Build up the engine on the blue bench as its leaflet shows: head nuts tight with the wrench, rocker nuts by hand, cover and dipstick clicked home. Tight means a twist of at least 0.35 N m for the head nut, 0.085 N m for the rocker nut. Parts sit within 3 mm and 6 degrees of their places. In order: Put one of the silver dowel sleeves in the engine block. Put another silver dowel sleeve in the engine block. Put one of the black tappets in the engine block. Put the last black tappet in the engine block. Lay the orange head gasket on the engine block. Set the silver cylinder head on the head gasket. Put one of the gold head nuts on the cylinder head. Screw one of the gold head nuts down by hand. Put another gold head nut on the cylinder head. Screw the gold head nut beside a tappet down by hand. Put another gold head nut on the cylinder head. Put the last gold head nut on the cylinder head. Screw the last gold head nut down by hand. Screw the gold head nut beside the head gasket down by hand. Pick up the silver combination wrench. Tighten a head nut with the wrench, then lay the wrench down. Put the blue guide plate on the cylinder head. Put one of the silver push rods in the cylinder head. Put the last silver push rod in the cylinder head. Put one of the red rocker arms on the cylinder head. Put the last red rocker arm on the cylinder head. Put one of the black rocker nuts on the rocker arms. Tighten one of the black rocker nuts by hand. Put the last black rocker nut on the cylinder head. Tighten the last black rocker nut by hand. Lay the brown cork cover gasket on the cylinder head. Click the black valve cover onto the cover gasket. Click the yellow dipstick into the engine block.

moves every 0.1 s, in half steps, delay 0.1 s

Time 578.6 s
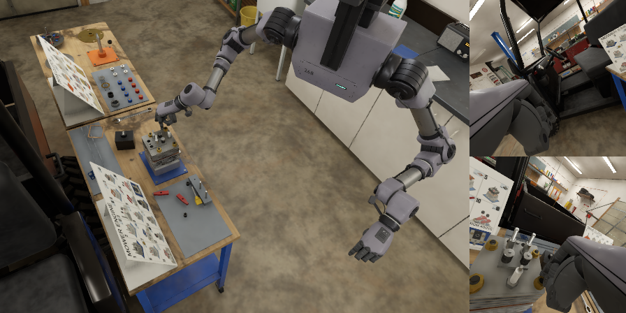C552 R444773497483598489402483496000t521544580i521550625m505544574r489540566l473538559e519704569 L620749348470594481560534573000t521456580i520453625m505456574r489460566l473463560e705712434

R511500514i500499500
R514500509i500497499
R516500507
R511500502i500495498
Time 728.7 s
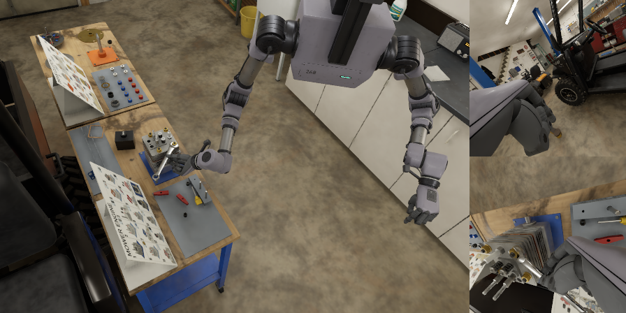C552 R456777456404499528502600509000t516541624i521552624m505551625r488542557l472540551e523733509 L678749380482594470520534592000t521456580i520453625m505456574r489460566l473463560e714712496

R496498501500502500500
R494498501500506500500
R490500502500510500500
R488500503500514500500
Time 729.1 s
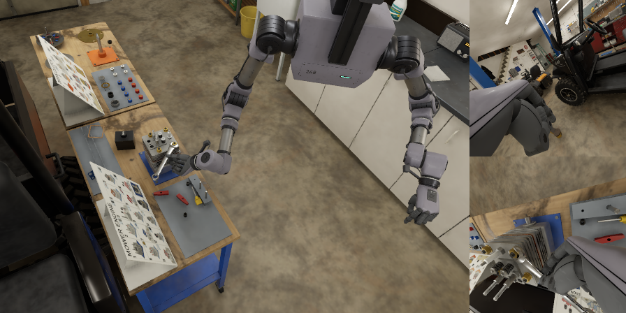C552 R455777456405499530502600509000t516541624i521552624m505551625r488542557l472540551e523733509 L678749380482594470520534592000t521456580i520453625m505456574r489460566l473463560e714712496

R488498503500516500500
R488498503500514500500
R488498503500512502500
R490500502500510502500
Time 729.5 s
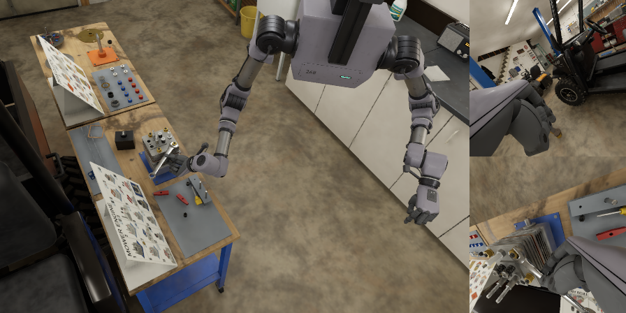C552 R454777457408499540503600509000t516541624i521552624m505550625r488542557l472540551e521733504 L678749380482594470520534592000t521456580i520453625m505456574r489460566l473463560e714712496

R492500502
hold
R495498503
hold
hold
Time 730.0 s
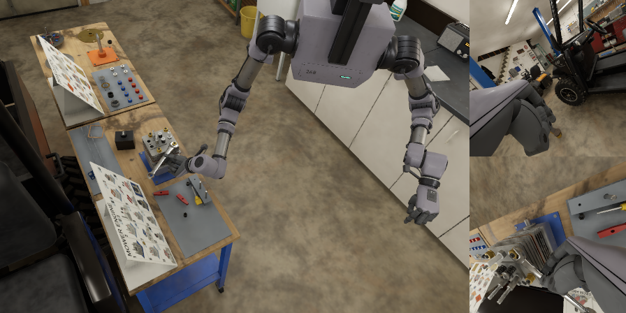C552 R453777457410499543503600509000t516541624i521552624m505550625r488542557l472540551e520733502 L678749380482594470520534592000t521456580i520453625m505456574r489460566l473463560e714712496

R495498503500502500500
R493498504500506500500
R488498503500510500500
R488498503500512500500
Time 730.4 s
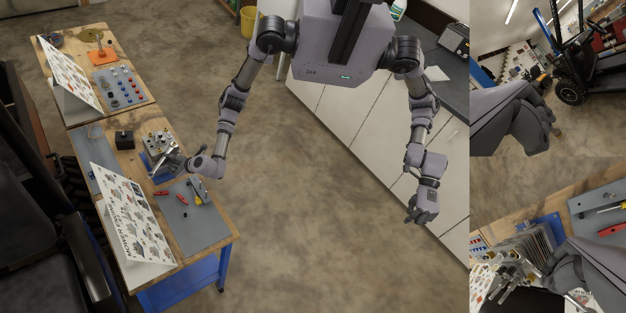C552 R453777457411499545503600509000t516540624i521552624m505550625r488542557l472540551e519732502 L678749380482594470520534592000t521456580i520453625m505456574r489460566l473463560e714712496

R489498504500510500500
R491498504500508500500
hold
hold
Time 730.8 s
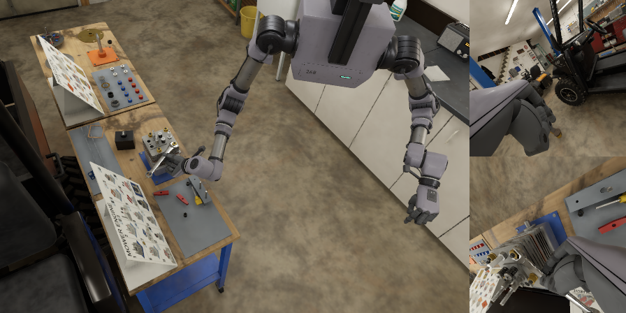C552 R452777458414499551504600509000t516540624i521553624m505550625r488542557l472540551e518732499 L678749380482594470520534592000t521456580i520453625m505456574r489460566l473463560e714712496

hold
R497500503500496502500
R500500502500492502500
R504500501500488500500
R506498499500486500500
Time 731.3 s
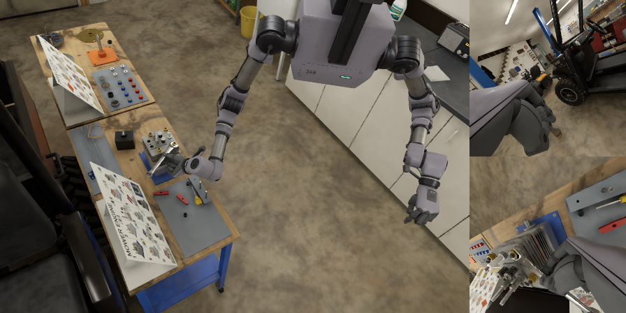C552 R452777458413499549504600509000t516540624i521553624m505550625r488542557l472540551e518732499 L678749380482594470520534592000t521456580i520453625m505456574r489460566l473463560e714712496

R508498498500486500500
R506500499500490500500
R502500498
R497500495500498500500
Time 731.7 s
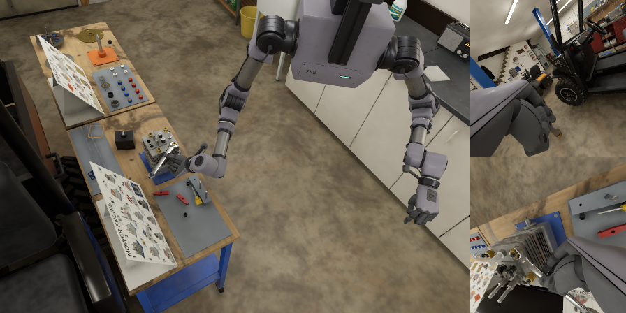C552 R453777457409499541503600509000t516540624i521553624m505551625r488542557l472540551e520732503 L678749380482594470520534592000t521456580i520453625m505456574r489460566l473463560e714712496

R492498491
R491498488
R489498488
R491498488
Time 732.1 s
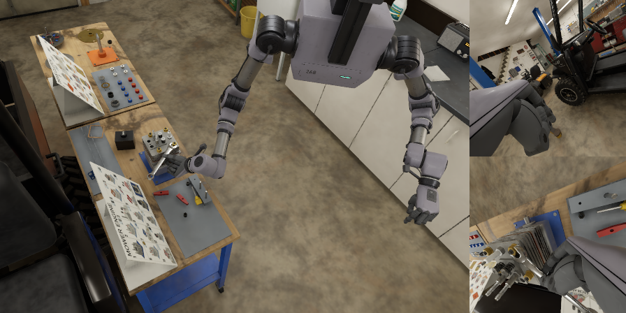C552 R452777456408499540503600509000t516540624i521553624m505551625r488542557l472540551e519732502 L678749380482594470520534592000t521456580i520453625m505456574r489460566l473463560e714712496

R494498491
R497500495
hold
hold
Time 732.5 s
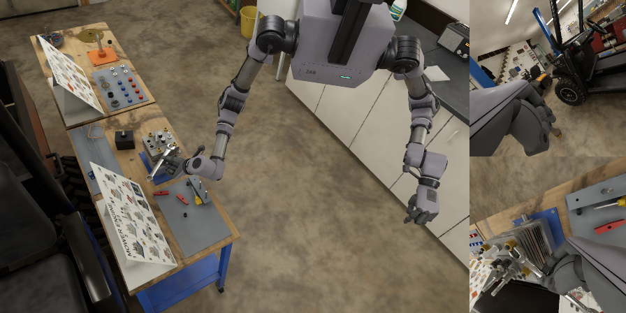C552 R450777454408499540503600509000t516540624i521553624m505550625r488542557l472540551e519732500 L678749380482594470520534592000t521456580i520453625m505456574r489460566l473463560e714712496

hold
R494486491
R490470482
R493448475
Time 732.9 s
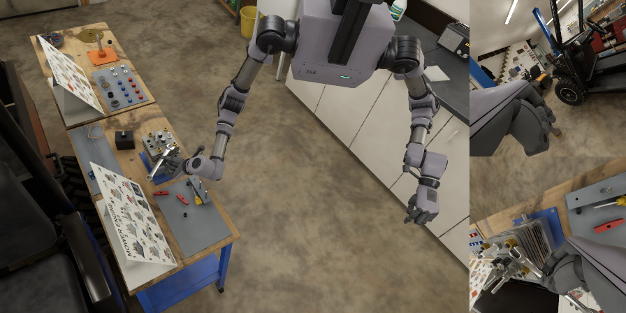C552 R450775453408499540503600509000t516540624i521553624m505550625r488542557l472540551e518732499 L678749380482594470520534592000t521456580i520453625m505456574r489460566l473463560e714712496

R499432476
R500428480496502501500
R496436480490506500500
R484456481483512497500t499506498m500495497
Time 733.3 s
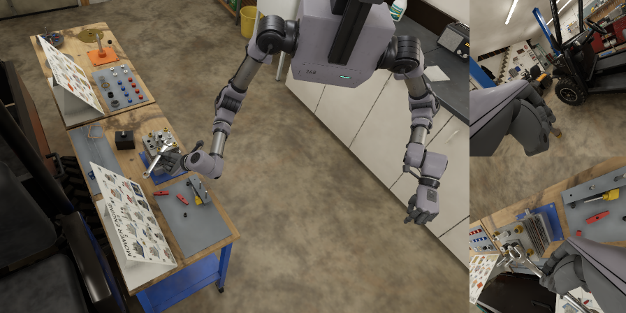C552 R449762448409500541503600507000t516540624i521553625m505550625r488542557l472540551e515731498 L678749380482594470520534592000t521456580i520453625m505456574r489460566l473463560e714712496

R474472483476518495500
R470480482472520496500
R472482484470522494500
R476482483472520494500
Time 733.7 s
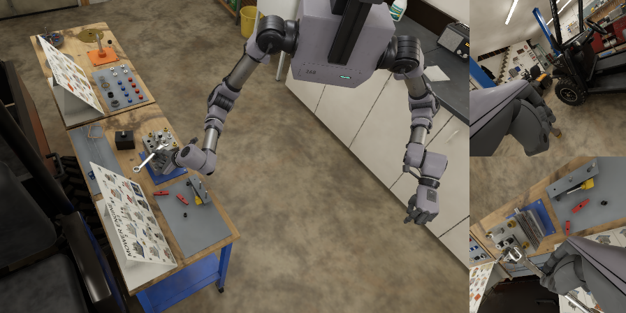C552 R445757445414511551506599489000t515540624i521553625m505551625r488542557l472540551e507728495 L678749380482594470520534592000t521456580i520453625m505456574r489460566l473463560e714712496

R476482483472520494500
R478482482472522492500
R482478481473522489500
R484476481473522489500
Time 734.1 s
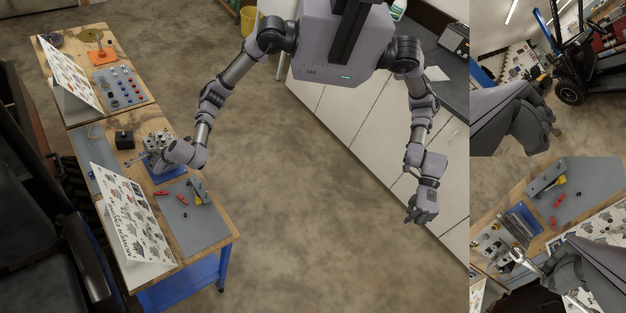C552 R441754442424526559508595469000t515540624i521553625m505551625r488542557l472540551e498723493 L678749380482594470520534592000t521456580i520453625m505456574r489460566l473463560e714712496

R488476482475524489500
R492478483475524489500
R494478483477524489500
R499478486479524486500
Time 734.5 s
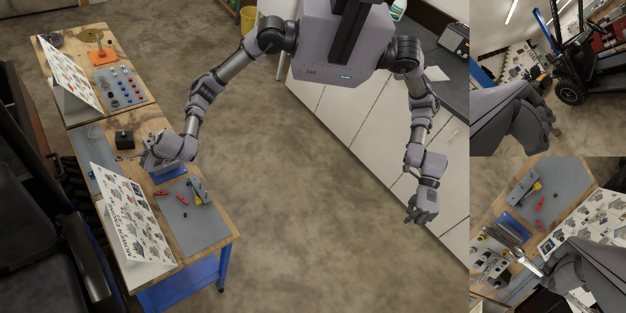C552 R439750438437542565508587451000t515540624i521553625m505551625r488542557l472540551e489716492 L678749380482594470520534592000t521456580i520453625m505456574r489460566l473463560e714712496

R503476487480526484500
R510476490482526483500
R514478491484526483500
R522482495486528481500
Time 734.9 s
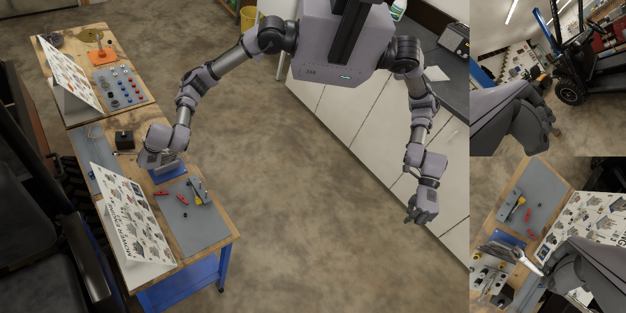C552 R441745436455557568507579439000t515540624i521553625m505551625r488542557l472540551e480707493 L678749380482594470520534592000t521456580i520453625m505456574r489460566l473463560e714712496

R526486498488528480500
R531488502491528479500
R536492505495528478500
R541496510499530478500
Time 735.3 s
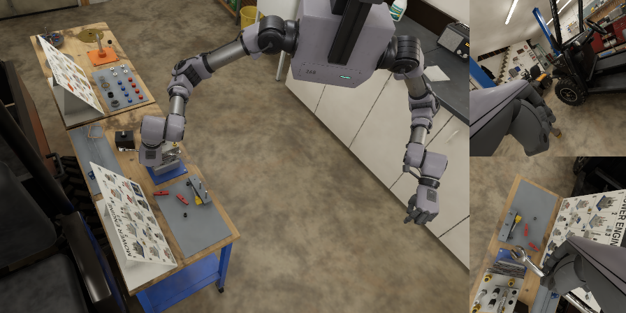C552 R448743436477567570505573432000t515540624i521553625m505551625r488542557l472540551e473698496 L678749380482594470520534592000t521456580i520453625m505456574r489460566l473463560e714712496

R546500513502530479500t501506498m500496498
R548504516504530479500
R552508522506528478500
R553512526510528479500
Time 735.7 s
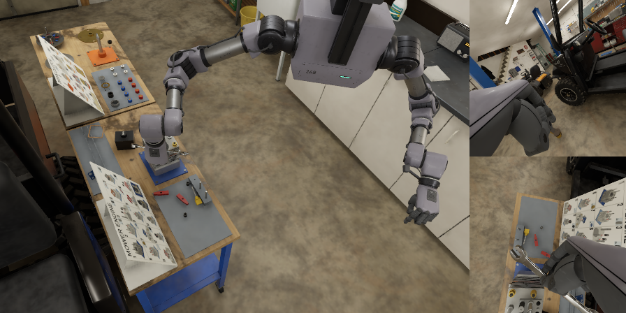C552 R458743439503567574502574433000t515540624i521553625m505551625r488542557l472540551e469691499 L678749380482594470520534592000t521456580i520453625m505456574r489460566l473463560e714712496

R553516529512528479500
R554520531514528481500
R553520536515526483500
R555524539517526482500
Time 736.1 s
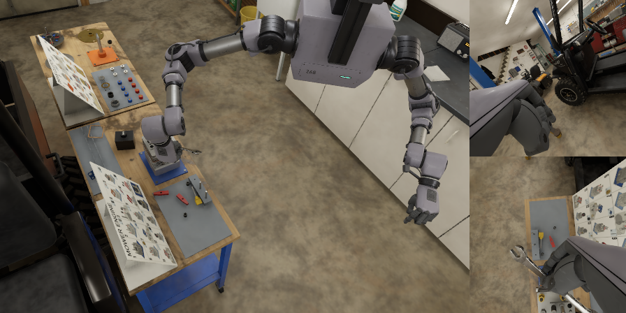C552 R470747445526558577500580440000t515540624i521553625m505551625r488542557l472540551e467686503 L678749380482594470520534592000t521456580i520453625m505456574r489460566l473463560e714712496

R554526544517526482500
R555528546519526484500
R555528548519524486500
R556530549519524486500
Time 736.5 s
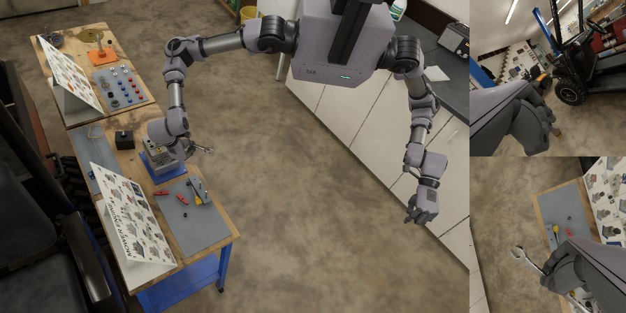C552 R483751454546544577500587450000t515540624i521553625m505551625r488542557l472540551e466683507 L678749380482594470520534592000t521456580i520453625m505456574r489460566l473463560e714712496

R550528553519524486500
R549528557522526487500
R549528559524524489500
R550528561522524489500
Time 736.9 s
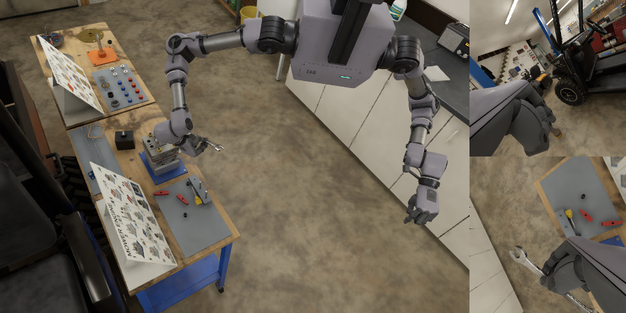C552 R494757465563527573501593464000t515540624i521553625m505551625r488542557l472540551e466682512 L678749380482594470520534592000t521456580i520453625m505456574r489460566l473463560e714712496

R548528561522524489500
R544526564523524491500
R546524564523522493500
R542520561519520494500
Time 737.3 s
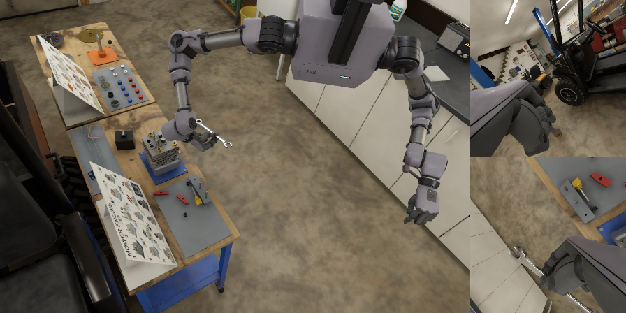C552 R505762478576511564503598479000t515540624i521554625m505551625r488542557l472540551e468682518 L678749380482594470520534592000t521456580i520453625m505456574r489460566l473463560e714712496

R534516552517516494500
R523512540514512497500
R516508527510508498500
R509504514
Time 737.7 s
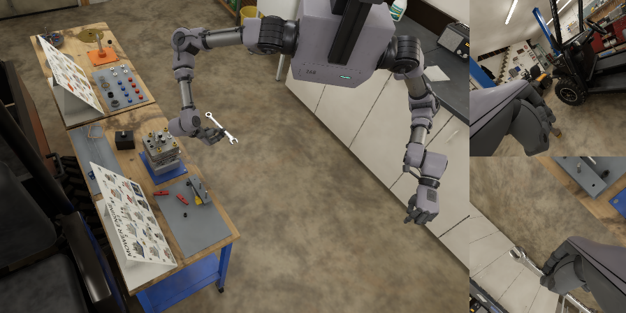C552 R512765488583501556505599490000t515541624i521554625m505551625r488542557l472540551e470682523 L678749380482594470520534592000t521456580i520453625m505456574r489460566l473463560e714712496

R503502505502502502500
hold
R498498498500500500500
hold
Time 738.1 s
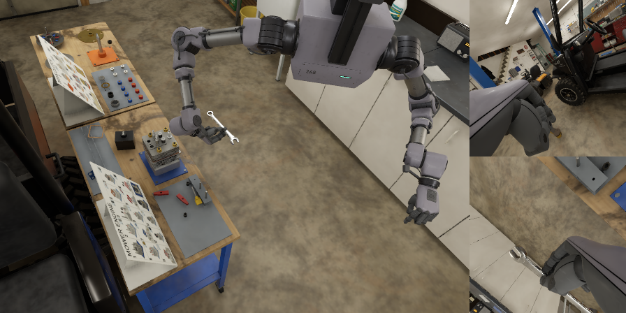C552 R512765489584501555505600492000t515541624i521554625m505551625r488542557l472540551e470682524 L678749380482594470520534592000t521456580i520453625m505456574r489460566l473463560e714712496

R500500500
R500500500
R500492500e500492500 L500492500e500492500
R500478500e500476500 L500478500e500478500
R500462500e498460498 L500462500e502462500
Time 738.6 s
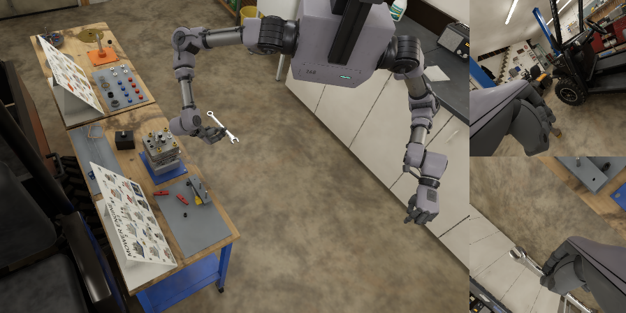C552 R512764489584500555505600492000t515541624i521554625m505551625r488542557l472540551e470681524 L678748380482594470520534592000t521456580i520453625m505456574r489460566l473463560e714712495

R500450500e490442492 L500452500e506452499
R500446500e487436488 L500448500e508450498
R498452500e495446495 L500452500e504454499
R500454500e498452498 L500454500e502454500
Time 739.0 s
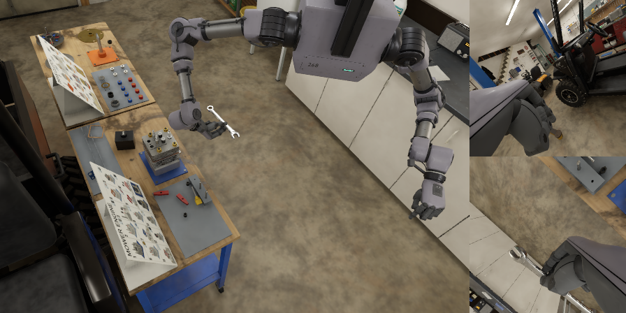C552 R512755489584501555505600492000t515541624i521554625m505551625r488542557l472540551e468670523 L678739380482594470520534592000t521456580i520453625m505456574r489460566l473463560e715703495

R500458500e500458500 L500458500e500458500
R500458500e502460502 L500458500e498458500
R500458500e502460502 L500458500e498458500
R500458500e502458502 L500458500e498458500
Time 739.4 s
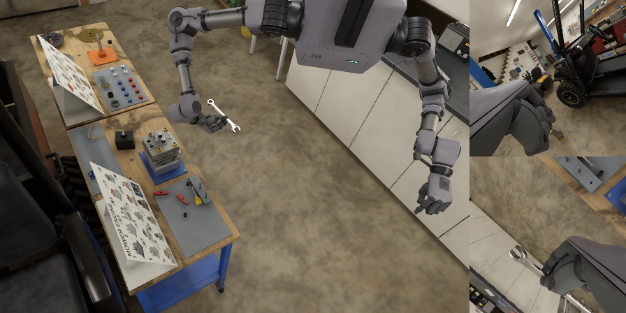C552 R512746489584501555505600492000t515541624i521554625m505551625r488542557l472540551e468661523 L678730380482594470520534592000t521456580i520453625m505456574r489460566l473463560e716694495

R500458500e502460502 L500458500e498458500
R500468500e510476510 L500468500e490466502
R500480500e513492512 L500482500e490478502
L500494500
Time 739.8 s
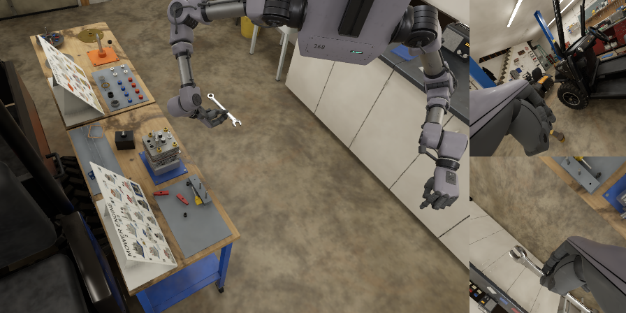C552 R512738489584501555505600491000t515541624i521554625m505551625r488542557l472540551e469654523 L678722380482594470520534592000t521456580i520453625m505456574r489460566l473463560e715685495

hold
hold
hold
hold
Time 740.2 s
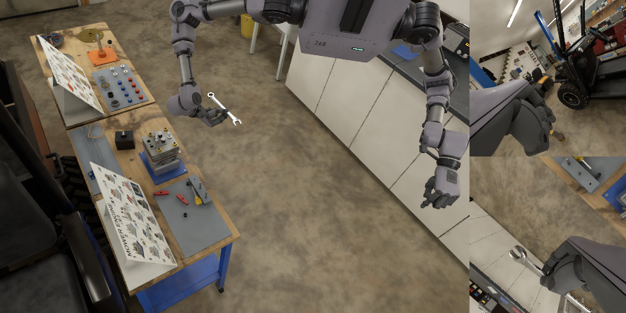C552 R512737489584501555505600491000t515541624i521554625m505551625r488542557l472540551e470654524 L678721380482594470520534592000t521456580i520453625m505456574r489460566l473463560e714684496

B498498501
B496492504
B492485508
B488477512
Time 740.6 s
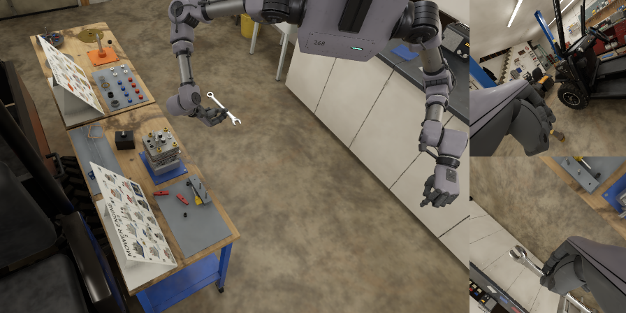C552 R511737489583500555505600492000t515541624i521554625m505551625r488542557l472540551e469654525 L677721382482594469520534592000t521456580i520453625m505456574r489460566l473463560e713684497

B483469516
B480462520
B477455524
B475450527
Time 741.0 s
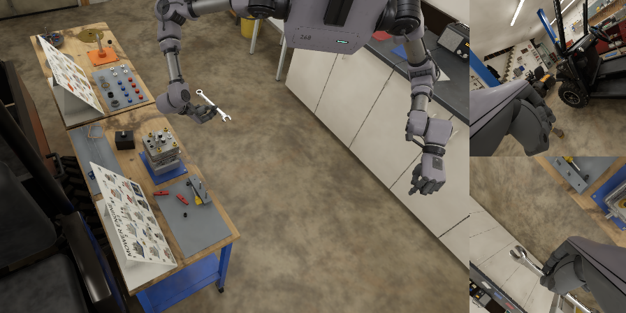C552 R499737494580500560506600492000t515541624i521554625m505551625r488542557l472540551e457654526 L670721394484594469515534593000t521456580i520453625m505456574r489460566l473463560e702684509

B472446529
Rt501505499i500496499 B469441532
B468437533
B467435534
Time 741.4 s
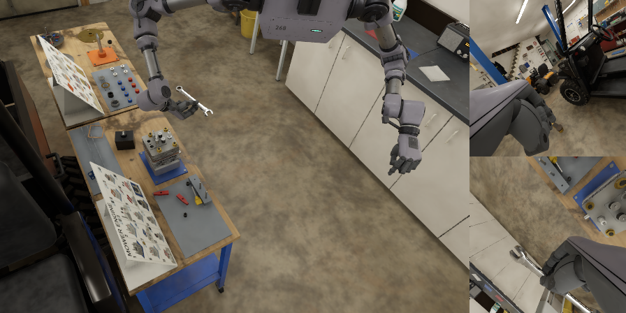C552 R478737499575500566506600492000t516540624i521553625m505551625r488542557l472540551e434654528 L657721415486594467507534594000t521456580i520453625m505456574r489460566l473463560e680684531

B467435535
B467435535
B467433536
B468436534
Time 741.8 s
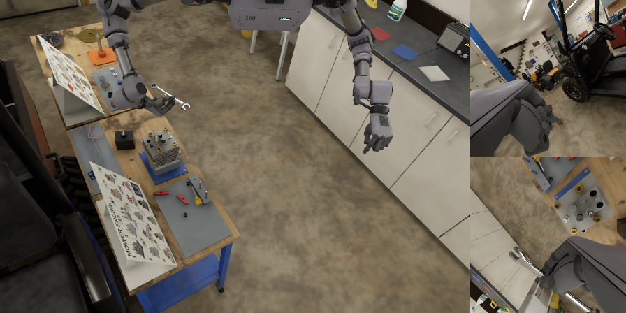C552 R452737503568500574507600493000t516540624i521553625m505551625r488542557l472540551e406654527 L639721437490594466497534594000t521456580i520453625m505456574r489460566l473463560e651684555

B469438533
B470442531
B473447528
B475452526
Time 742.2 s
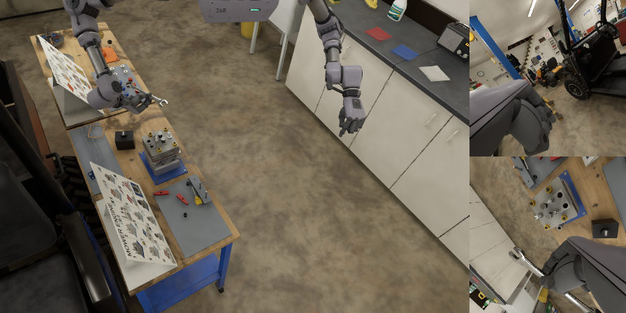C552 R429737504561500579508600494000t516540624i521553625m505551625r488542557l472540551e380654524 L621721456493594465489534593000t521456580i520453625m505456574r489460566l473463560e621684575

B478457523
B481464519
B485471515
B488478512
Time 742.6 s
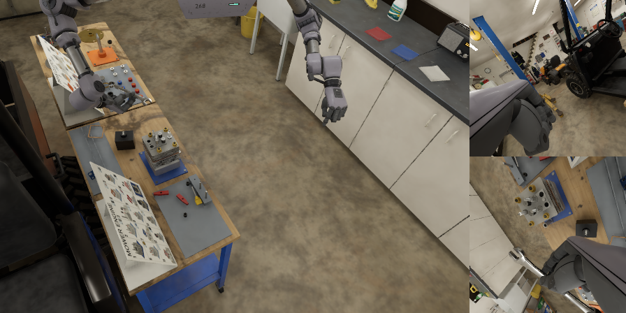C552 R413737504556500583508600494000t516540624i521553625m505551625r488542557l472540551e362654520 L608721468495594465483534593000t521456580i520453625m505456574r489460566l473463560e599684587

B493486508
hold
hold
hold
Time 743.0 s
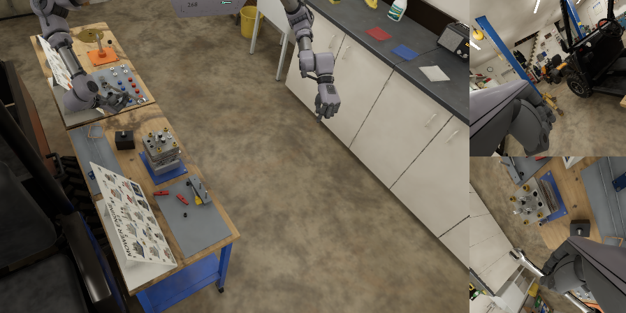C552 R408737503554501584508600494000t516540624i521553625m505551625r488542557l472540551e355654518 L604721471496594465481534592000t521456580i520453625m505456574r489460566l473463560e590684592

hold
hold
R500516498
R500536498498502500500
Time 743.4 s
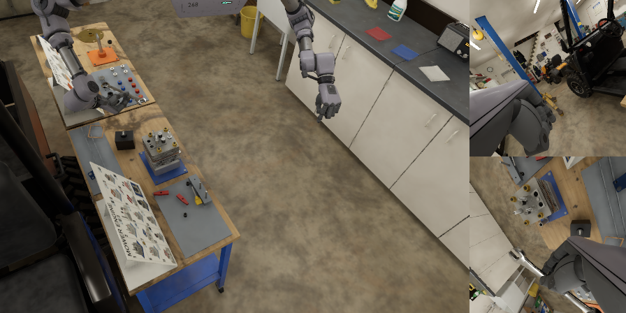C552 R409737503554501584508600494000t516540624i521553625m505551625r488542557l472540551e356654518 L604721471496594465481534592000t521456580i520453625m505456574r489460566l473463560e590684591

R502558498498506500500
R501574496498506500500
R503582497498506500500
R504582499496506501500
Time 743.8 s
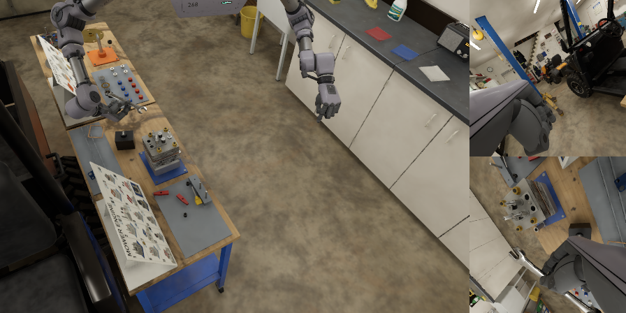C552 R409750502557501582508599493000t516540624i521553625m505551625r488542557l472540551e363669526 L604721471496594465481534592000t521456580i520453625m505456574r489460566l473463560e590684591

R502584500496506501500
R503580497496504501500
R503572497498504500500
R503560495
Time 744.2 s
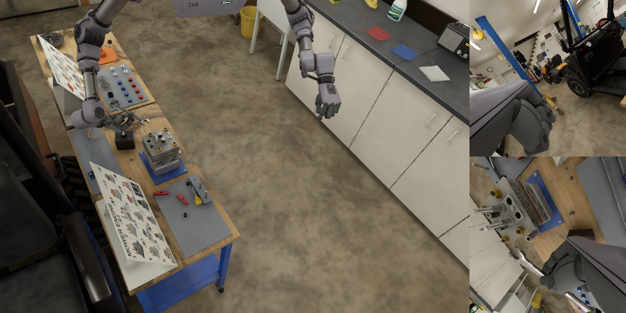C552 R409767502560502580508599491000t516540624i521553625m505551625r488542557l472540551e377685528 L604721471496594465481534592000t521456580i520453625m505456574r489460566l473463560e590684591

R503538497498502500500
R503520497
R502512498
R503510495
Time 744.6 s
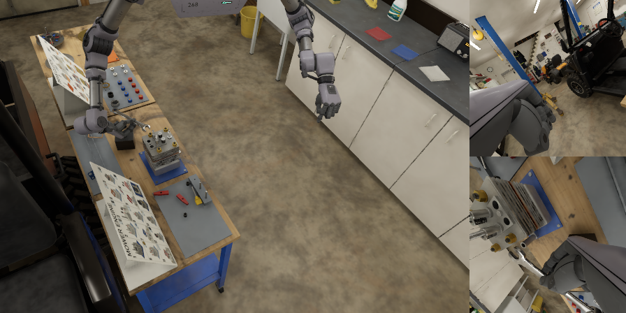C552 R410774501562503579508599490000t516540624i521553625m505551625r488542557l472540551e385692526 L604721471496594465481534592000t521456580i520453625m505456574r489460566l473463560e590684591

R503508495
R501506496
hold
hold
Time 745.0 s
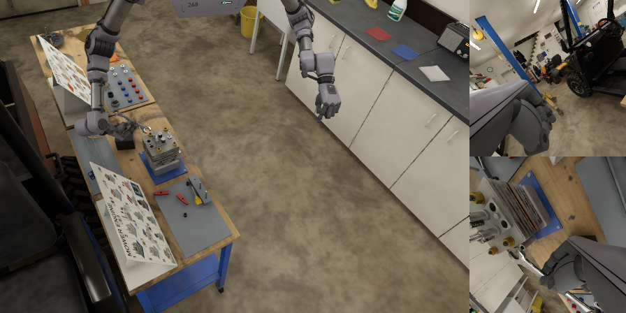C552 R411776500562503579508599490000t516540624i521553625m505551625r488542557l472540551e387693524 L604721471496594465481534592000t521456580i520453625m505456574r489460566l473463560e590684591

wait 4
R502500500
Rt500506498m500497499
hold
hold
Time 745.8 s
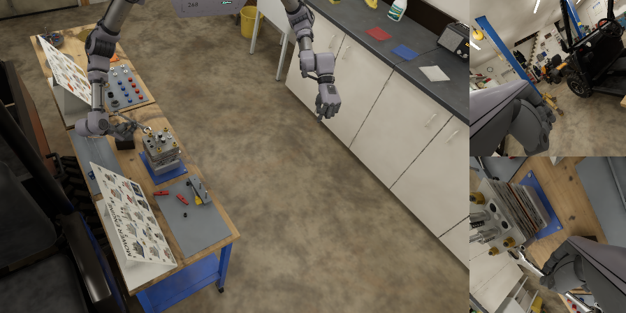C552 R411776500562503579508599490000t516540624i521553625m505551626r488542557l472540551e387693524 L604721471496594465481534592000t521456580i520453625m505456574r489460566l473463560e590684591

R500500498498500502500
R501500496498498502500m500495497
R501502494
R503502493500498502500
